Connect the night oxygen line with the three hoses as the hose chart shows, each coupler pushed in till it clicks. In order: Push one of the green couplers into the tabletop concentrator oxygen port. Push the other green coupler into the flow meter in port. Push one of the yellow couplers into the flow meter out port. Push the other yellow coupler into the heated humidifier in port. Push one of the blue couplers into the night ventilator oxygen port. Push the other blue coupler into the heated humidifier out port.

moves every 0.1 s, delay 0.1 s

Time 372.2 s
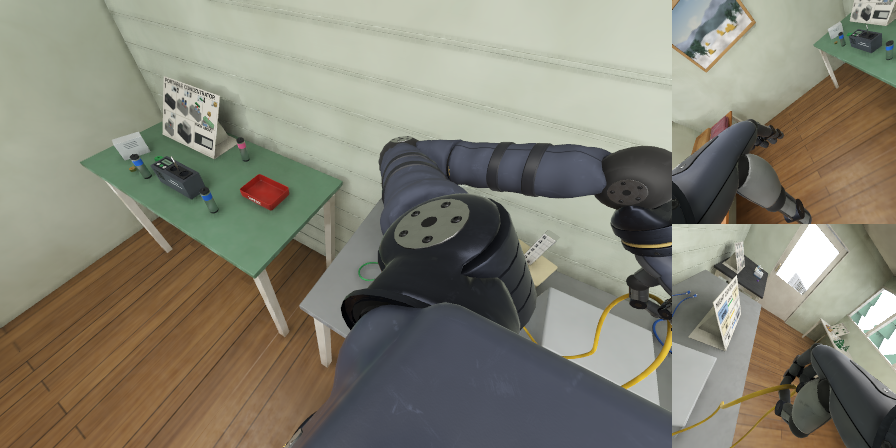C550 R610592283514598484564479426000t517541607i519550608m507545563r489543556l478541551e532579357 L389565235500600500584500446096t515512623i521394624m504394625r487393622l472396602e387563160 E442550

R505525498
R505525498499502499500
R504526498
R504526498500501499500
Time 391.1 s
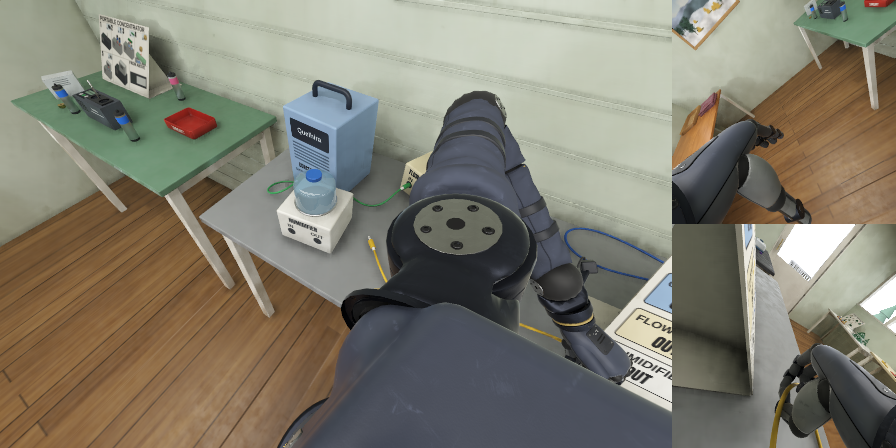C550 R620645278514597480556476421000t517541607i519550608m507545563r489543556l478541551e558557355 L389566235500600500584500446096t515512623i521394624m504394625r487393622l472396602e387563159 E442550

hold
hold
hold
hold
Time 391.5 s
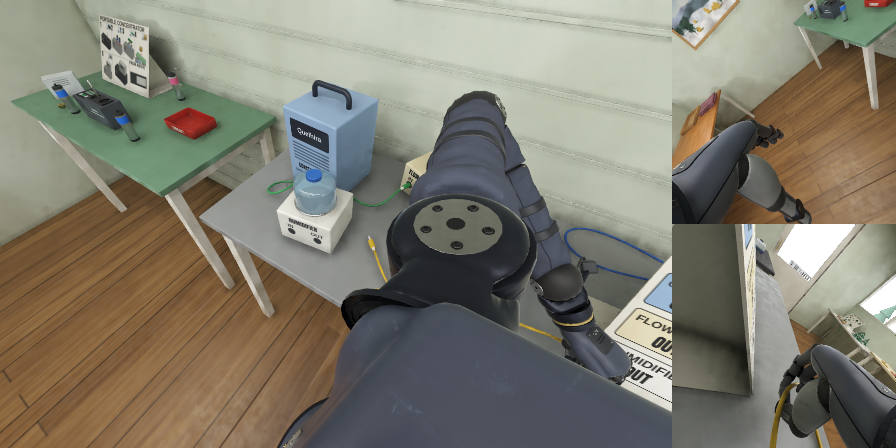C550 R620645278514597480556476421000t517541607i519550608m507545563r489543556l478541551e558557355 L389566235500600500584500446096t515512623i521394624m504394625r487393622l472396602e387563159 E442550

hold
hold
hold
hold
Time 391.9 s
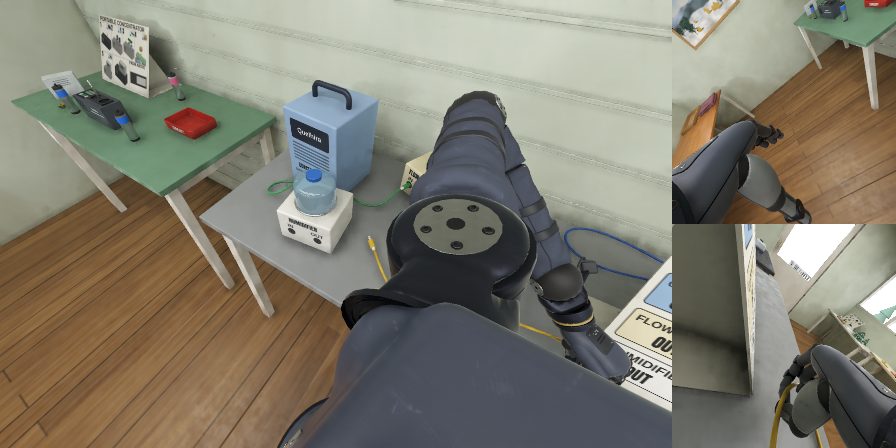C550 R620645278514597480556476421000t517541607i519550608m507545563r489543556l478541551e558557355 L389566235500600500584500446096t515512623i521394624m504394625r487393622l472396602e387563159 E442550

hold
hold
hold
hold
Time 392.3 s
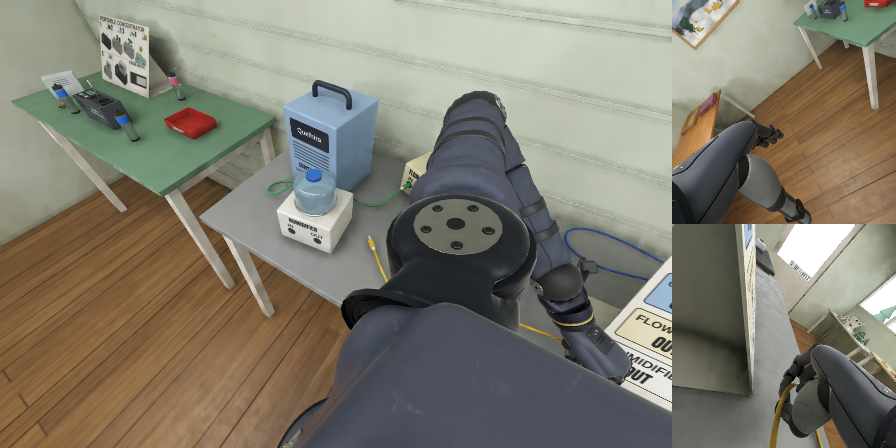C550 R620645278514597480556476421000t517541607i519550608m507545563r489543556l478541551e558557355 L389566235500600500584500446096t515512623i521394624m504394625r487393622l472396602e387563159 E442550

hold
hold
hold
hold
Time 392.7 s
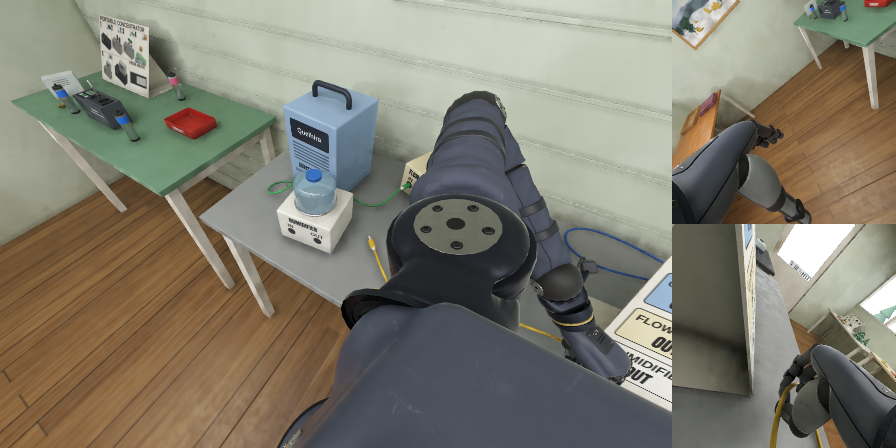C550 R620645278514597480556476421000t517541607i519550608m507545563r489543556l478541551e558557355 L389566235500600500584500446096t515512623i521394624m504394625r487393622l472396602e387563159 E442550

hold
hold
hold
hold
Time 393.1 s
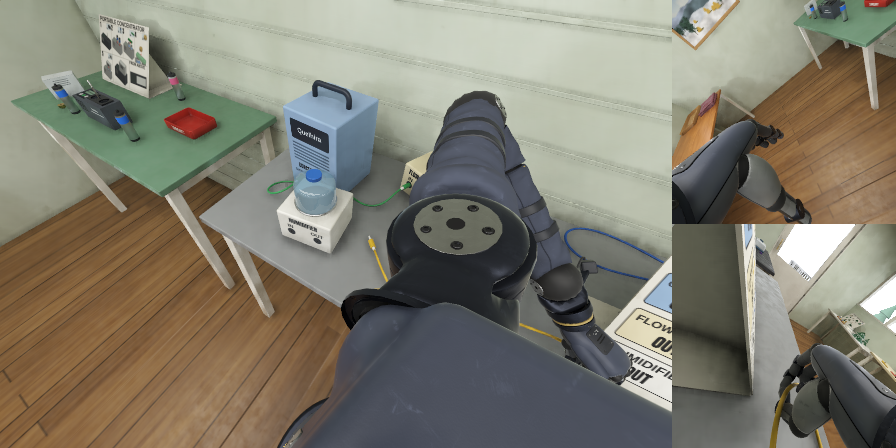C550 R620645278514597480556476421000t517541607i519550608m507545563r489543556l478541551e558557355 L389566235500600500584500446096t515512623i521394624m504394625r487393622l472396602e387563159 E442550

hold
hold
hold
hold
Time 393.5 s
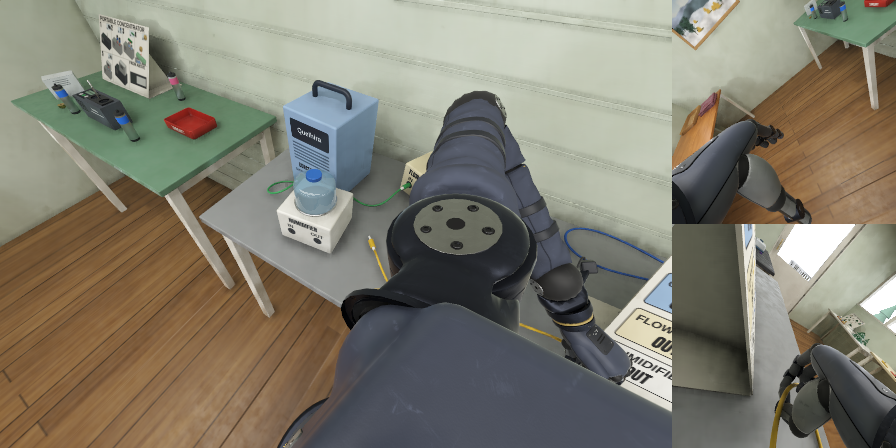C550 R620645278514597480556476421000t517541607i519550608m507545563r489543556l478541551e558557355 L389566235500600500584500446096t515512623i521394624m504394625r487393622l472396602e387563159 E442550

hold
hold
hold
hold
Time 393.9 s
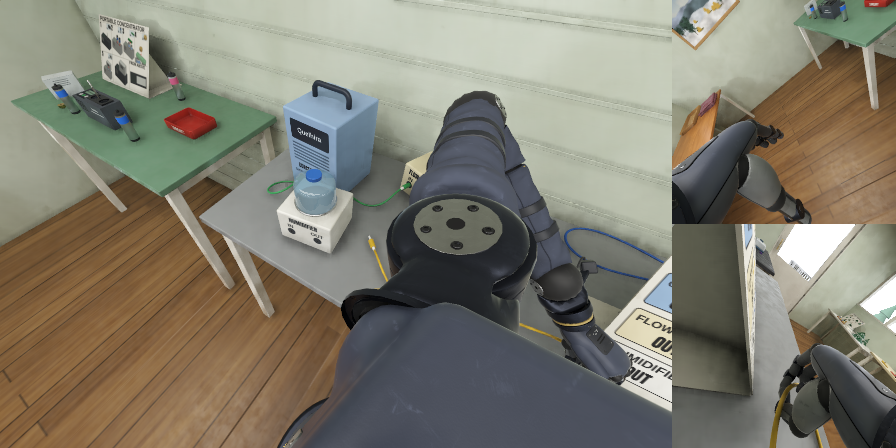C550 R620645278514597480556476421000t517541607i519550608m507545563r489543556l478542551e558557355 L389566235500600500584500446096t515512623i521394624m504394625r487393622l472396602e387563159 E442550

hold
hold
hold
hold
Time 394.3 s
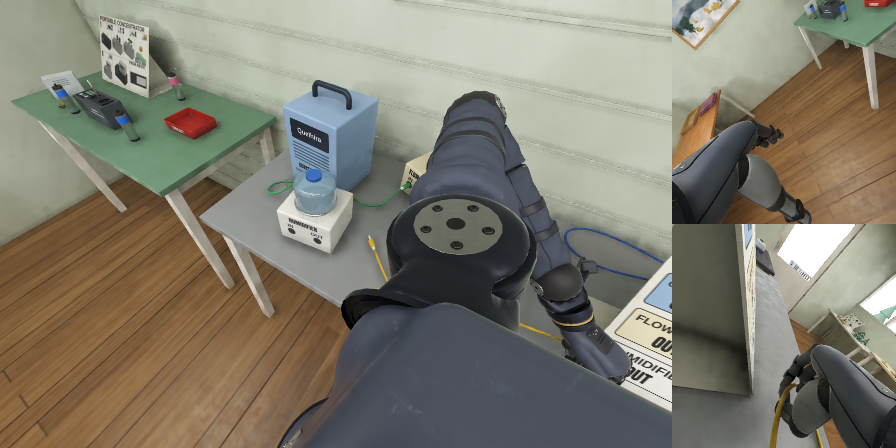C550 R620645278514597480556476421000t517541607i519550608m507545563r489543556l478541551e558557355 L389566235500600500584500446096t515512623i521394624m504394625r487393622l472396602e387563159 E442550

hold
hold
hold
hold
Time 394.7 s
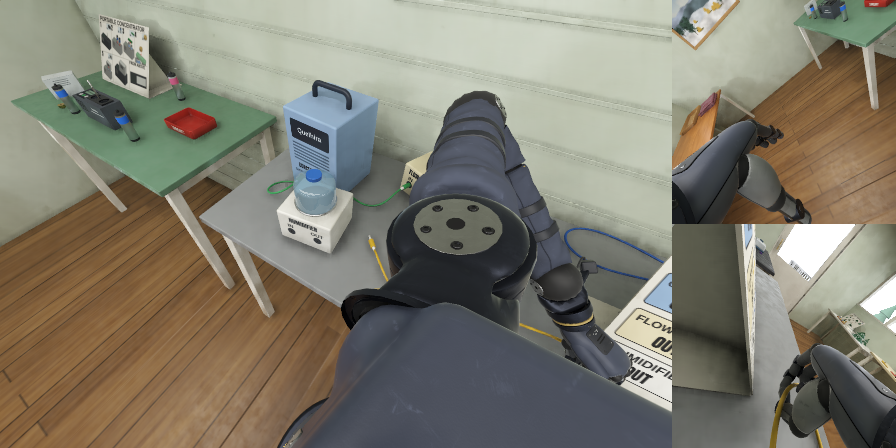C550 R620645278514597480556476421000t517541607i519550608m507545563r489543556l478541551e558557355 L389566235500600500584500446096t515512623i521394624m504394625r487393622l472396602e387563159 E442550

hold
hold
hold
hold
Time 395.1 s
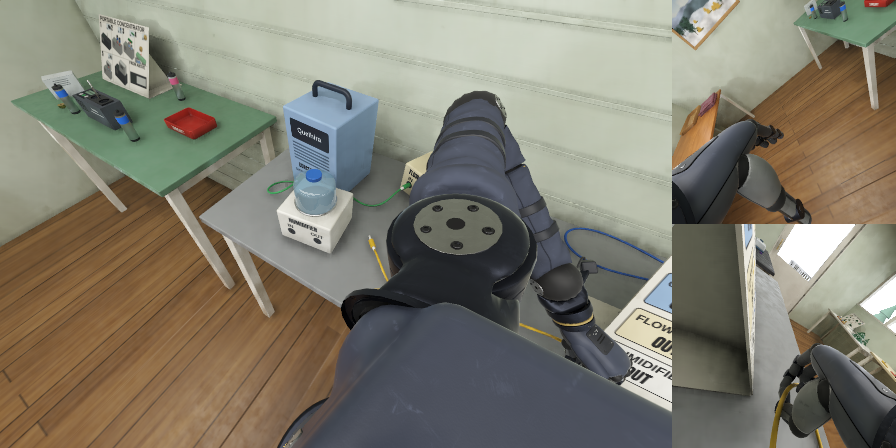C550 R620645278514597480556476421000t517541607i519550608m507545563r489543556l478541551e558557355 L389566235500600500584500446096t515512623i521394624m504394625r487393622l472396602e387563159 E442550

hold
hold
hold
hold
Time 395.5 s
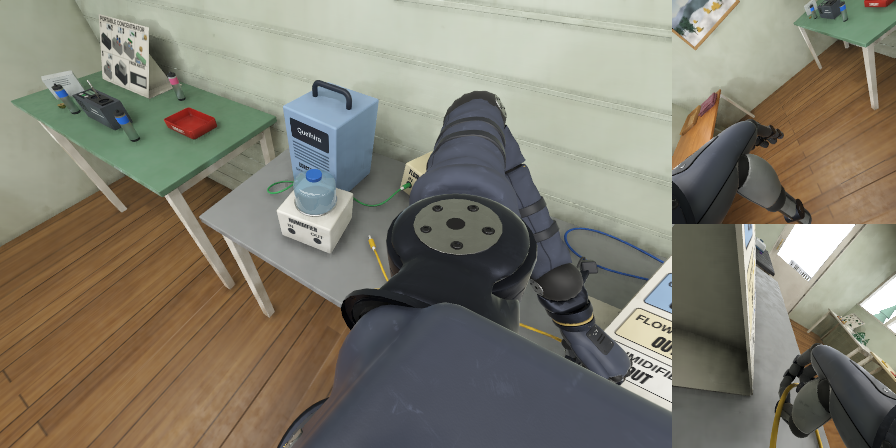C550 R620645278514597480556476421000t517541607i519550608m507545563r489543556l478541551e558557355 L389566235500600500584500446096t515512623i521394624m504394625r487393622l472396602e387563159 E442550

hold
hold
hold
hold
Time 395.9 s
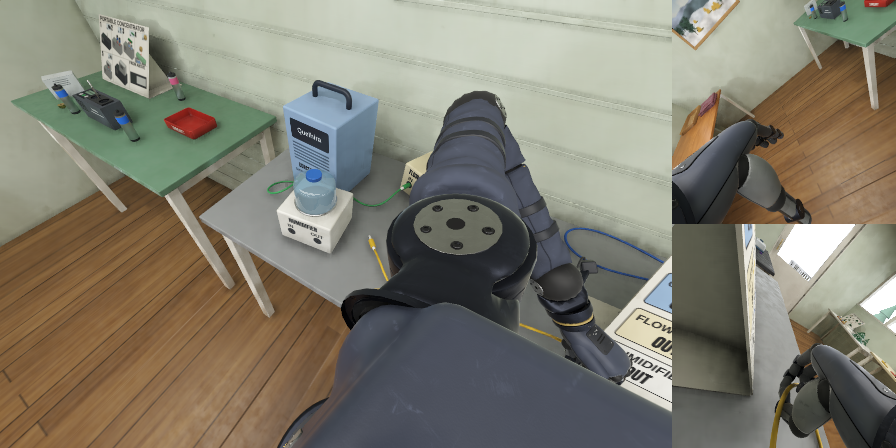C550 R620645278514597480556476421000t517541607i519550608m507545563r489543556l478541551e558557355 L389566235500600500584500446096t515512623i521394624m504394625r487393622l472396602e387563159 E442550

hold
hold
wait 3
Rt502509495i502492495
Rt501504497i501497497m500499503r500498502l501500501
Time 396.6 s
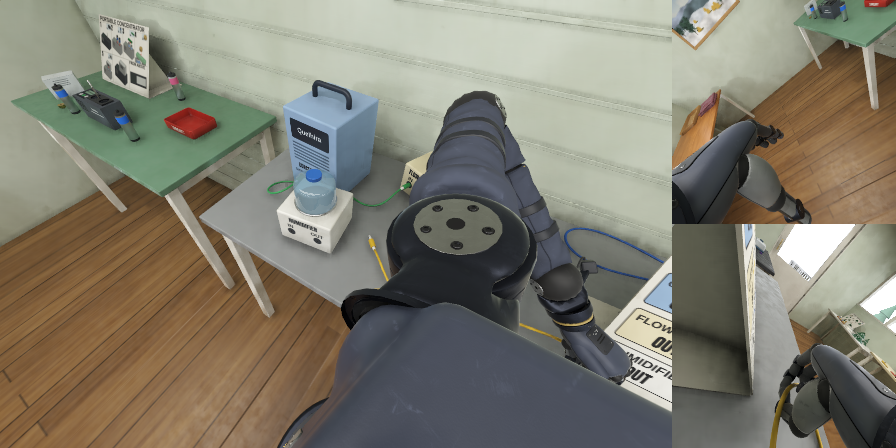C550 R620645278514597480556476421000t517541607i519550608m507545563r489543556l478541551e558557355 L389566235500600500584500446096t515512623i521394624m504394625r487393622l472396602e387563159 E442550

Rt501497499i500505499m500499507r500499504l501498506
Rt500493500i499509500m500497508r500499506l501498505
Rm500499508r500499505l501498506
Rm499500505
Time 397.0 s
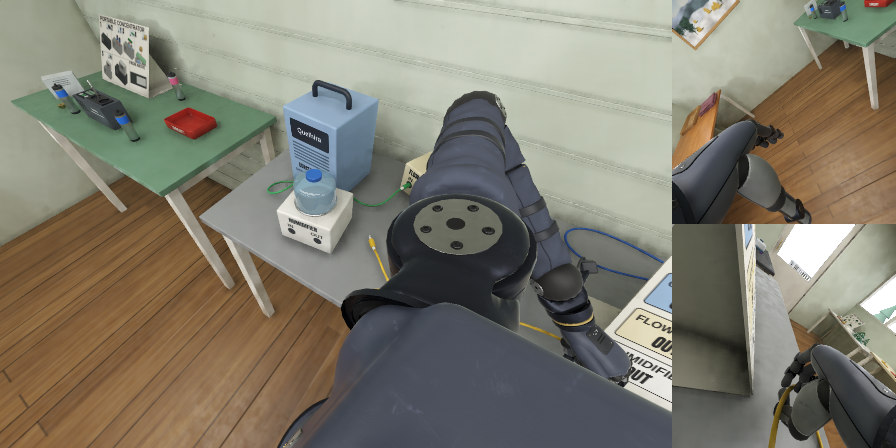C550 R620645278514597480556476421000t518539606i519555607m507543569r490542560l479540555e558557355 L389566235500600500584500446096t515512623i521394624m504394625r487393622l472396602e387563159 E442550

Rm500501502r500500502l500500503
Rm500501501r500500502
Rt500494501i499505500r500500502
hold
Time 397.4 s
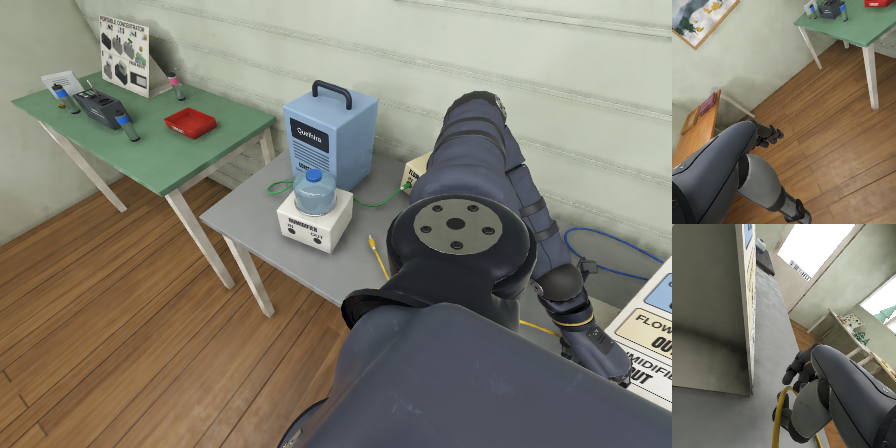C550 R620645278514597480556476421002t517534607i518560608m506543574r490541564l479539559e558557355 L389566235500600500584500446096t515512623i521394624m504394625r487393622l472396602e387563159 E442550

Rt500496500r500500501
Rr500499501
Rt500495499i499505500
hold
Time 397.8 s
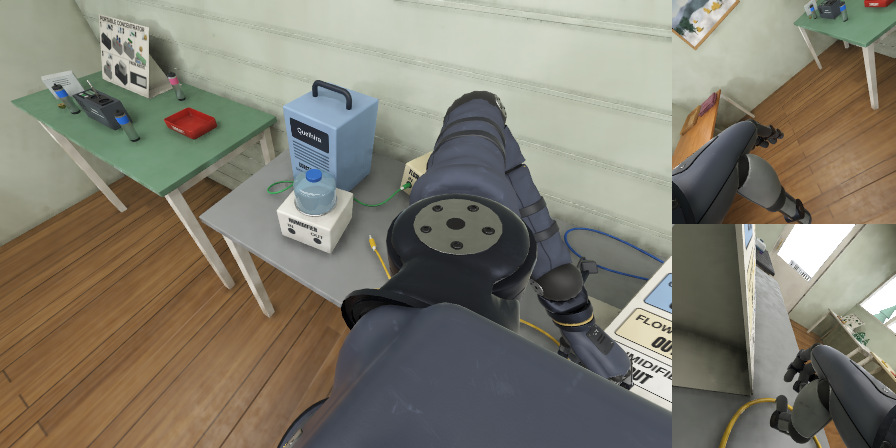C550 R620645278514597480556476421010t517529607i517565608m506544574r490540566l479539559e558557355 L389566235500600500584500446096t515512623i521394624m504394625r487393622l472396602e387563159 E442550

hold
hold
Rt499495500i499505500
Rt499494500i499506500
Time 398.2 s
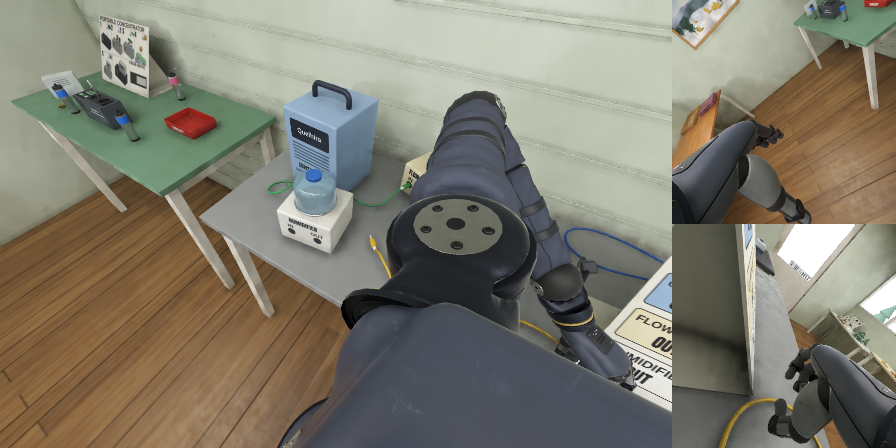C550 R620645278514597480556476421017t517524606i517569608m506544574r490540566l479539559e558557355 L389566235500600500584500446096t515512623i521394624m504394625r487393622l472396602e387563159 E442550

hold
hold
Rt499495502i499505502
Rt499494505i499506504
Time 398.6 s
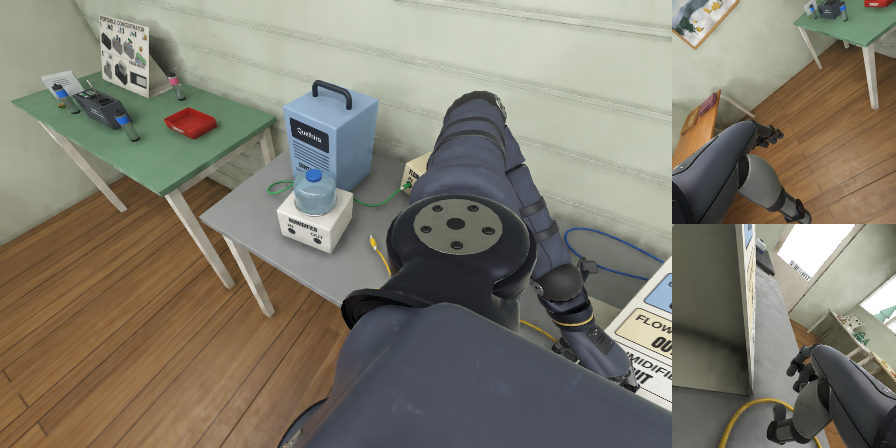C550 R620645278514597480556476421026t516518606i516575608m506544574r490540566l479539559e558557355 L389566235500600500584500446096t515512623i521394624m504394625r487393622l472396602e387563159 E442550

Rt499495504
hold
Rt500497504i500504505
hold
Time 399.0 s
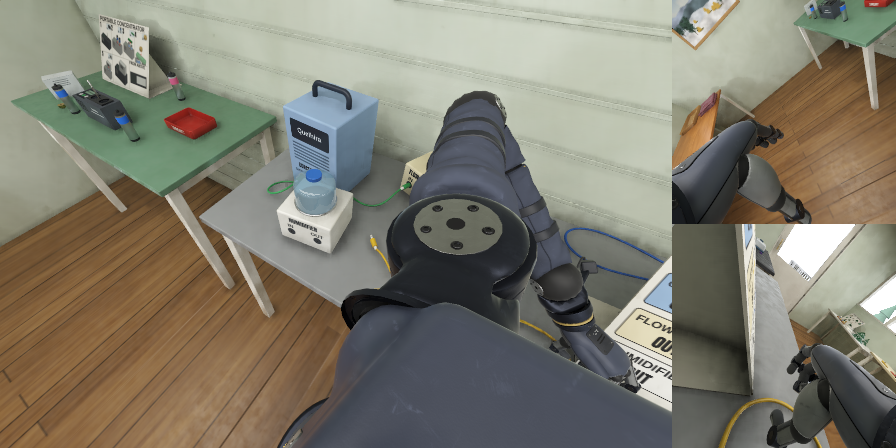C550 R620645278514597480556476421035t515513611i515581612m506544574r490540566l479539559e558557355 L389566235500600500584500446096t515512623i521394624m504394625r487393622l472396602e387563159 E442550

Rt500498503i500502503
Rt500498502
Rt500499501
hold
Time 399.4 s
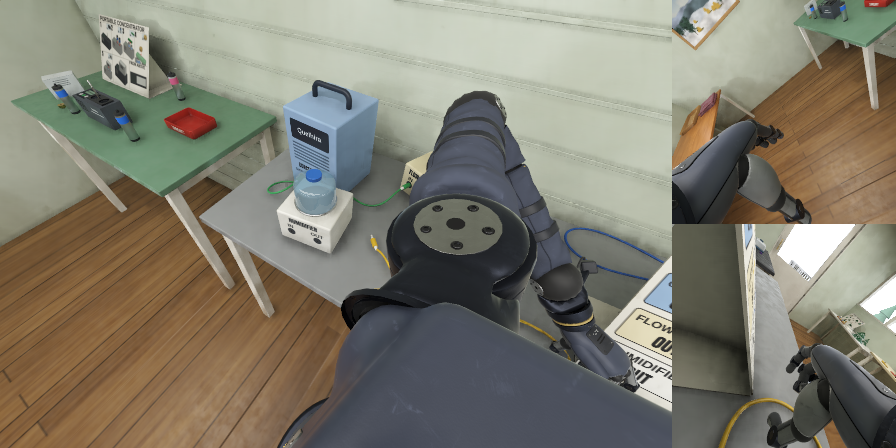C550 R620645278514597480556476421039t515510615i515584616m506544574r490540566l479539559e558557355 L389566235500600500584500446096t515512623i521394624m504394625r487393622l472396602e387563159 E442550

hold
hold
hold
hold
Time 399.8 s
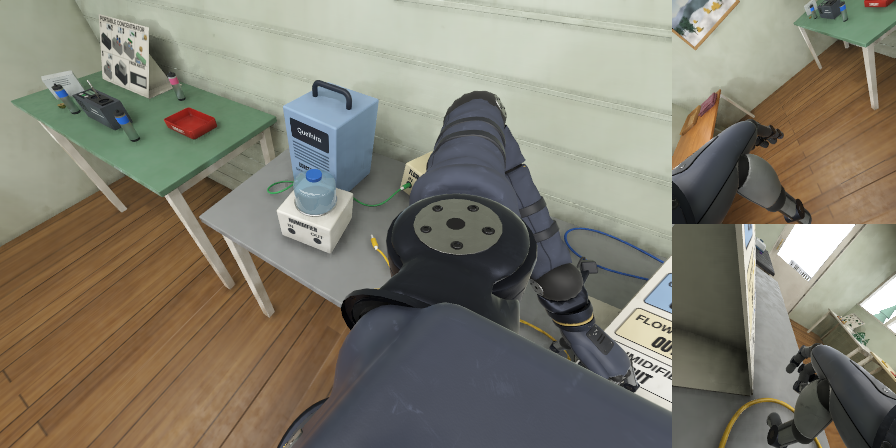C550 R620645278514597480556476421039t515510615i515584616m506544574r490540566l479539559e558557355 L389566235500600500584500446096t515512623i521394624m504394625r487393622l472396602e387563159 E442550

hold
hold
hold
hold
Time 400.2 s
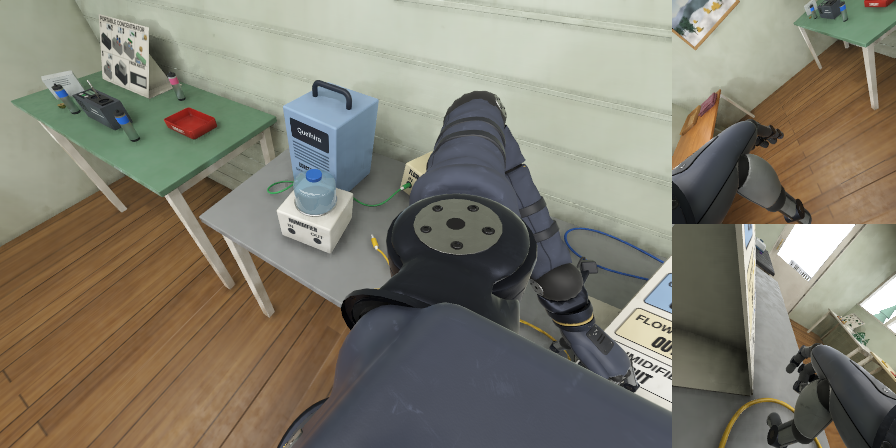C550 R620645278514597480556476421039t515510615i515584616m506544574r490540566l479539559e558557355 L389566235500600500584500446096t515512623i521394624m504394625r487393622l472396602e387563159 E442550

hold
hold
hold
hold
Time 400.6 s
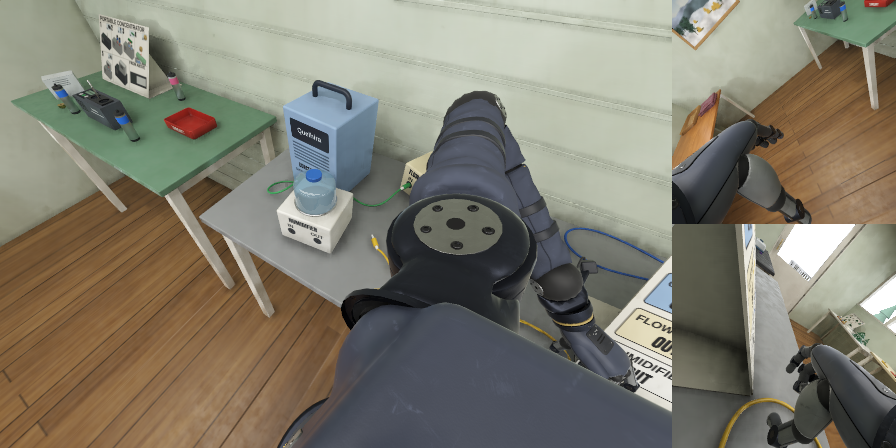C550 R620645278514597480556476421039t515510615i515584616m506544574r490540566l479539559e558557355 L389566235500600500584500446096t515512623i521394624m504394625r487393622l472396602e387563159 E442550

hold
hold
hold
hold
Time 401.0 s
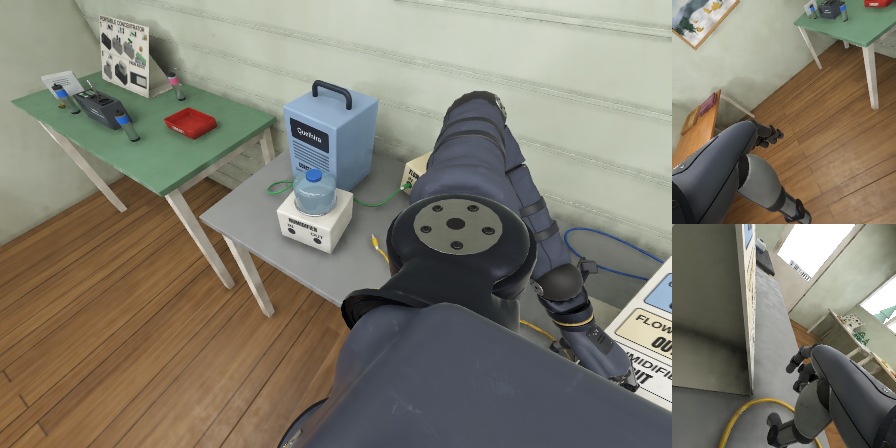C550 R620645278514597480556476421039t515510615i515584616m506544574r490540566l479539559e558557355 L389566235500600500584500446096t515512623i521394624m504394625r487393622l472396602e387563159 E442550

hold
hold
hold
hold
